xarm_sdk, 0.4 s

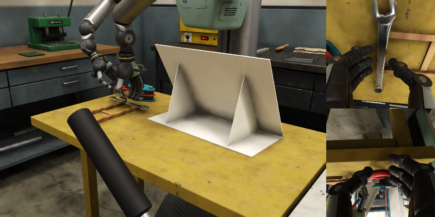R 402 -235 892, -30 61 -73, -90 -44 0, 28, tips 0 -23 144, 23 22 146, 0 22 146, -23 22 146. L 423 6 903, -4 -2 -100, 93 36 -4, 28, tips 0 23 145, 23 -22 147, 0 -22 147, -23 -22 147. Base. Camera 864 1139 1263, -44 -84 -32, -89 46 0
right.set_servo_cartesian([402.4, -235.2, 891.8, 179.7, 42.8, -64.2])
right.set_gripper_position(190)
right.move_thumb(0.0, -23.5, 144.5)
right.move_index(23.0, 22.2, 146.4)
right.move_middle(0.0, 22.4, 146.2)
right.move_ring(-23.0, 22.3, 146.3)
left.set_servo_cartesian([423.3, 6.2, 903.1, -177.6, 0.3, 110.9])
left.set_gripper_position(186)
left.move_thumb(0.0, 23.4, 144.9)
left.move_index(23.0, -21.8, 146.6)
left.move_middle(0.0, -22.0, 146.7)
left.move_ring(-23.0, -21.6, 146.9)
base.move(0.0, 0.0, 0.0)

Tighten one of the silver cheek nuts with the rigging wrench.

right.set_servo_cartesian([402.3, -235.2, 891.7, 179.7, 42.8, -64.1])
right.set_gripper_position(191)
right.move_thumb(0.0, -23.8, 144.6)
right.move_index(23.0, 21.5, 146.4)
right.move_middle(0.0, 22.6, 146.3)
right.move_ring(-23.0, 22.2, 146.3)
left.set_servo_cartesian([422.6, 4.6, 897.8, -177.6, 0.3, 111.0])
left.set_gripper_position(189)
left.move_thumb(0.0, 23.6, 144.9)
left.move_index(23.0, -21.3, 146.5)
left.move_middle(0.0, -22.4, 147.0)
left.move_ring(-23.0, -21.6, 147.0)
